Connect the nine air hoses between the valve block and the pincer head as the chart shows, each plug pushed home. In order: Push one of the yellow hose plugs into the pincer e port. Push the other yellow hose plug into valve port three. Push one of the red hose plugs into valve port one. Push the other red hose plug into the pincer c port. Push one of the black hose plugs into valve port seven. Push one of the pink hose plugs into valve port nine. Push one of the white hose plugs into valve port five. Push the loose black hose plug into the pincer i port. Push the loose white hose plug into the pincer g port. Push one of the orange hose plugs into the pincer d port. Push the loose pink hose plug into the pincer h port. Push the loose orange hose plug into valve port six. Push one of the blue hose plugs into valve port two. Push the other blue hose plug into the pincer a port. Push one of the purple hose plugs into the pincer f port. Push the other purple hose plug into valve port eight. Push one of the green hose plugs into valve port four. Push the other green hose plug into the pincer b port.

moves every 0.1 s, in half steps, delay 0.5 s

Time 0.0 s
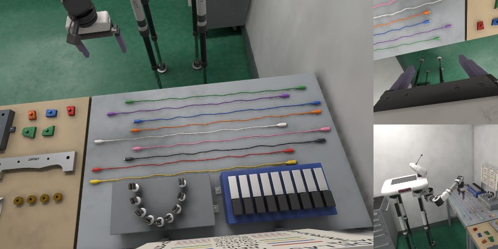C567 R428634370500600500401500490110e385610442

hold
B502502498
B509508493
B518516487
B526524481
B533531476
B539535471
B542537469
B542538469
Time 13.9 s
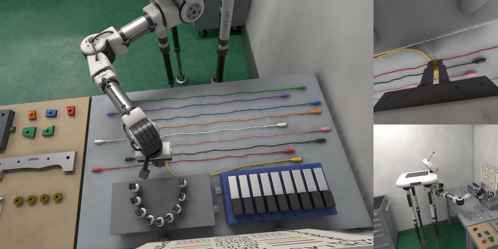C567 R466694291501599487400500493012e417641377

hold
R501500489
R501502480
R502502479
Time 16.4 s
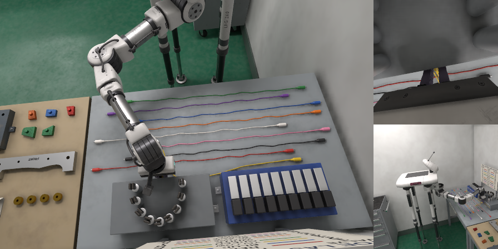C567 R467697282501599486400500492019e423643369

R503462516500498500500e493472507
R527446524499492501500
R555442528500482503500
R588462523498472504500
R613488514498466504500e536492459
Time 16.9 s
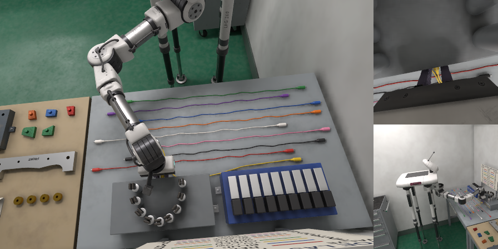C567 R467697282501599486400500492021e423643369

R624504512498460504500e546494453
R626506510498458504500e553492449
R623506510498456504500e558498448
R624500509498452504500e565496449
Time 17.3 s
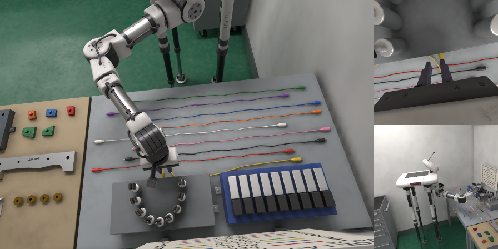C567 R473687286501599486401499485021e422637370

R624504512497450506500e568498450
R624506512497450506500e575502451
R623498510497450506500e580494454
R621502512497450506500e581498459
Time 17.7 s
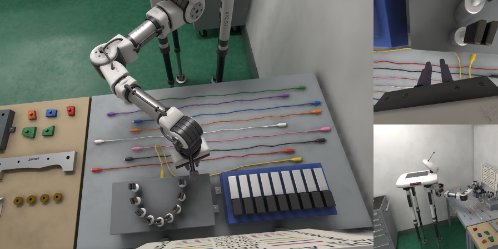C567 R497686289502599485409496459021e431636361

R623498510498450504500e587496462
R621500512498452504500e591494466
R621504512497452506500e593500472
R620500510496454504500e597496476
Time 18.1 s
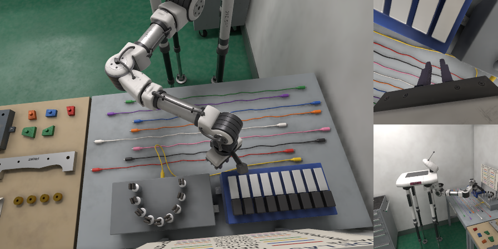C567 R524686291504599484429491430021e446635350

R621502512497458503500e604494481
R618508511497462503500
R607520511497468503500
R587530510497474503500
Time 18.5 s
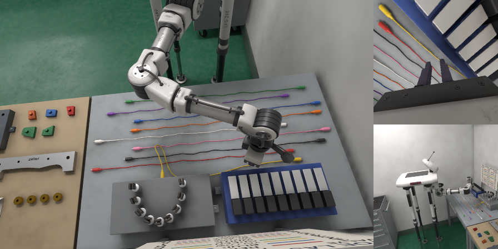C567 R549687294505599485459488409021e465634341

R561532507499482501500
R538526503
R520518501500498500500
R508510500
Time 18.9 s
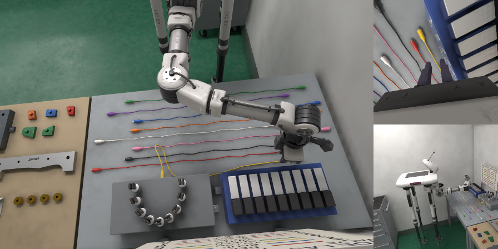C567 R575687296507599485490485402021e486634337

hold
hold
hold
R500512500500498500500e497498500
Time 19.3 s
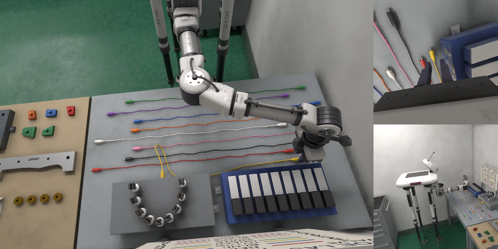C567 R589693297507599485504485401021e500638337

R501524501
R501536501500498500500
R503542503
R500538503
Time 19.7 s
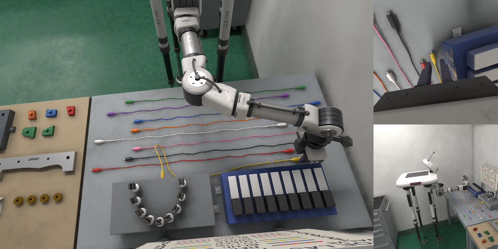C567 R590695298507599485504485401021e501638337

R499532501
R499520499
R499510499
R500506500
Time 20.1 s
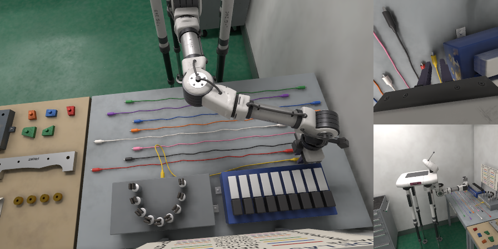C567 R590700298508599485505485401021e501640337

R500506500500500500478
hold
hold
hold
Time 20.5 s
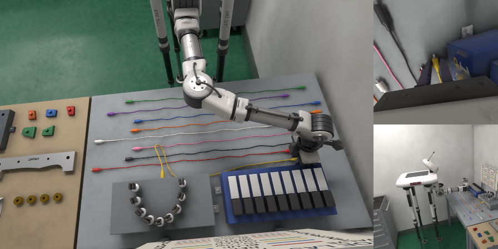C567 R590705298508599485505485401021e501643338

hold
hold
hold
hold
R499488499499502499500
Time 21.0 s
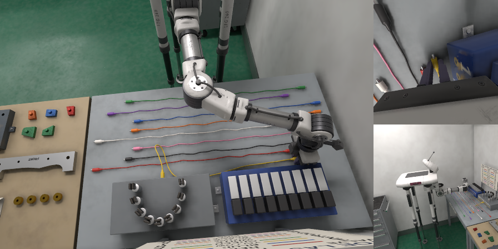C567 R590706298508599485505485401013e501643338

R497472497499508499500
R496462501501524499500e499474499
R494462503503538497500
R494466505504548496500
R491468505504554496500
R488472508506556497500
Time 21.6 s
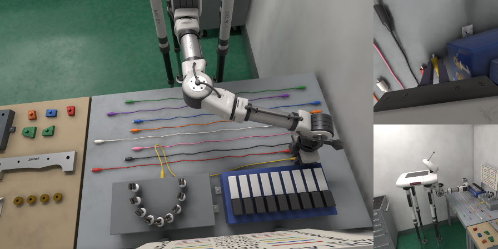C567 R590704298508599485504485401013e500643337

R487474509506554497500e497486500
R484480512504554496500e489484499
R480484513504554496500
R475490514506554495500
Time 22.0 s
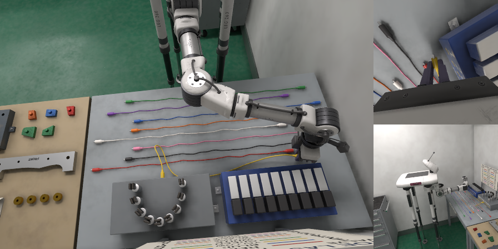C567 R589697299506599485475487404013e500639337

R477496516507554496500
R477500516506556497500
R475502514504556496500e478502496
R473508506504554496500e477504499
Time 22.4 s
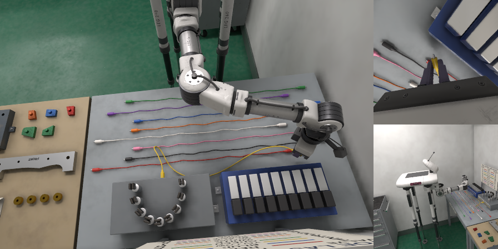C567 R586692301503599487439491421013e499636337

R473514494504552496500e480506499
R482518484506546497500
R491516473503538497500
R497516467501522499500
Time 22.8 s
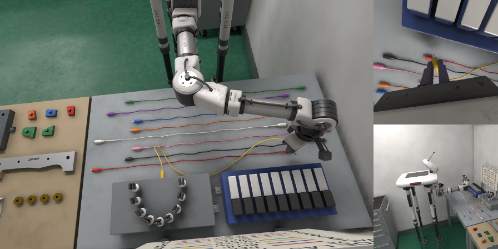C567 R581691304501599490413496451012e494637337

R500514465
R503510476
R501506489
R499502496
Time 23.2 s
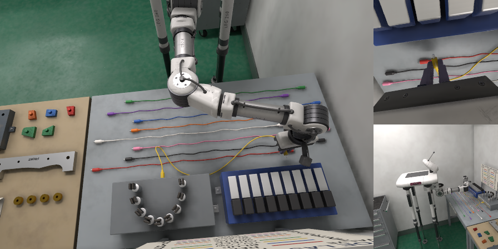C567 R576693302500600493401499485012e491639337

hold
hold
hold
R500500497
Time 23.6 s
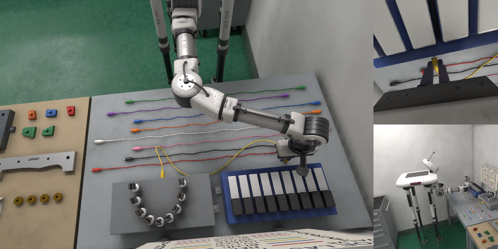C567 R576696297500600493400500491012e493641337

R499500493
R499500487
R501500483
R502500485
R502500482
R502500479
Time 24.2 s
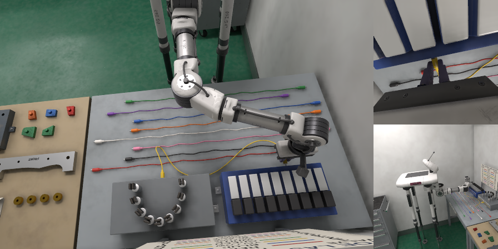C567 R576696296500600493400500491012e493641337

R501500477
R501500483
R499500484496502498500
R499500493
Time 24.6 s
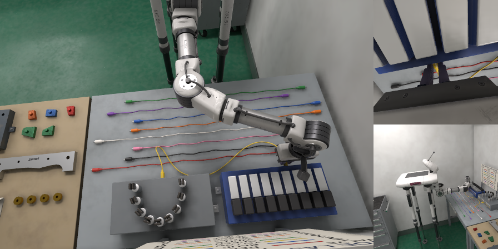C567 R576696294500600494400500491012e495641337

R499500501
hold
hold
R499498501500500500515
